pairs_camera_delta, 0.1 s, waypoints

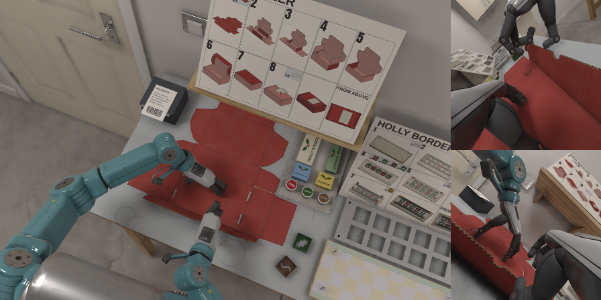R -32 200 1381, 18 -9 98, 32 -93 -15, 27, tips 16 18 106, 16 76 107, 6 44 75. L -66 115 1476, 2 38 92, -94 -30 14, 89, tips 14 6 124, 21 -98 126, 4 -98 125. Base. Camera 2281, 0 -39 -92

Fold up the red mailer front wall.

R: position x=+5 y=-9 z=+4 rotation rx=+0.2 ry=+0.2 rz=+0.0 thumb thumb_x=+1 thumb_y=-1 thumb_z=+0 index index_x=+0 index_y=+0 index_z=+0 middle middle_x=+0 middle_y=+0 middle_z=+0 | L: position x=-1 y=+2 z=+6 rotation rx=-0.4 ry=+0.0 rz=+0.0 grip=-1 thumb thumb_x=+1 thumb_y=-1 thumb_z=+0 index index_x=+0 index_y=+2 index_z=+0 middle middle_x=+0 middle_y=-1 middle_z=+0 | base forward=+0 left=+0 turn_left=+0.0
